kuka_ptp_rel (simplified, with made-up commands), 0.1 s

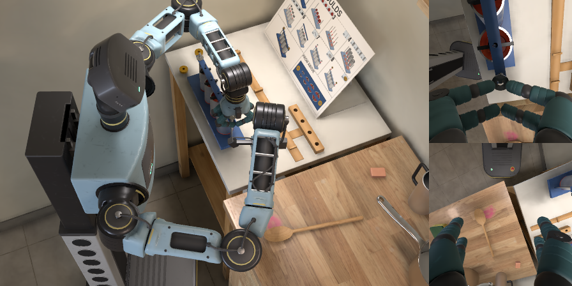R joints 85 17 -65 100 89 -114 -8, 411 -18 268, 0 0 -100, 0 100 0, 112, tips 19 -66 131, 19 66 131, -19 66 131, -19 -66 131. L joints 65 65 -69 134 -99 96 79, 348 204 137, 0 0 -100, 98 20 0, 13, tips 19 14 109, 19 -15 109, -19 -8 106, -19 8 106. Torso joints 772. Base. Camera 276 -747 1550, 1 53 -85, 100 -1 0

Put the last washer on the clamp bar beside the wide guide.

L: PTP_REL {A1 -0.51, A2 0.08, A3 -0.39, A4 -0.08, A5 -0.73, A6 -0.51, A7 -0.14}
L: GRIP(0.0)
